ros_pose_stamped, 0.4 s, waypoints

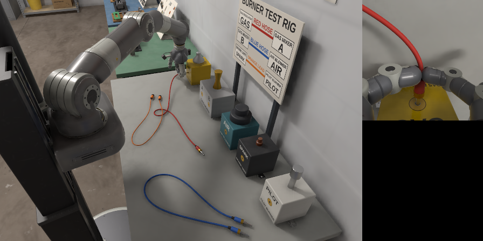R 651 523 61, 4 13 -99, 15 98 14, 0, tips 0 -14 159, 30 95 176, 0 9 161, -30 95 176. Base. Camera 60 -673 804, 34 69 -64, 89 -46 -2
pose: {position: {x: 0.6510, y: 0.5231, z: 0.0607}, orientation: {x: 0.076, y: 0.995, z: 0.068, w: 0.016}}
gripper: {position: 0.0000}
thumb: {thumb_x: 0.0000, thumb_y: -0.0137, thumb_z: 0.1590}
index: {index_x: 0.0303, index_y: 0.0950, index_z: 0.1764}
middle: {middle_x: 0.0000, middle_y: 0.0091, middle_z: 0.1612}
ring: {ring_x: -0.0303, ring_y: 0.0951, ring_z: 0.1764}
base: {forward: 0.0000, left: 0.0000, turn_left: 0.000}

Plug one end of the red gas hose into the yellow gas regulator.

pose: {position: {x: 0.6628, y: 0.5201, z: 0.0607}, orientation: {x: 0.075, y: 0.995, z: 0.068, w: 0.020}}
thumb: {thumb_x: 0.0000, thumb_y: 0.0063, thumb_z: 0.1450}
index: {index_x: 0.0303, index_y: 0.0945, index_z: 0.1766}
middle: {middle_x: 0.0000, middle_y: -0.0220, middle_z: 0.1373}
ring: {ring_x: -0.0303, ring_y: 0.0941, ring_z: 0.1764}
base: {forward: 0.0002, left: 0.0000, turn_left: 0.000}
